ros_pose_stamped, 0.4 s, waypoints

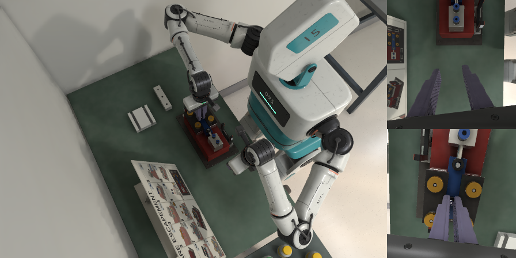R 327 -158 938, 0 0 -100, 100 1 0, 8. L 334 106 1034, 4 -27 -96, -99 -15 0, 40. Base. Camera 632 372 2118, -19 -38 -91, -88 48 -1
right_pose: {position: {x: 0.3271, y: -0.1580, z: 0.9380}, orientation: {x: -0.705, y: -0.709, z: 0.002, w: 0.000}}
right_gripper: {position: 0.0078}
left_pose: {position: {x: 0.3337, y: 0.1060, z: 1.0339}, orientation: {x: 0.752, y: -0.645, z: 0.106, w: 0.090}}
left_gripper: {position: 0.0398}
base: {forward: 0.0000, left: 0.0000, turn_left: 0.000}

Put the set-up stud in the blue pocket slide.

right_pose: {position: {x: 0.3274, y: -0.1580, z: 0.9376}, orientation: {x: -0.705, y: -0.709, z: 0.001, w: 0.000}}
right_gripper: {position: 0.0198}
base: {forward: 0.0001, left: 0.0000, turn_left: 0.000}
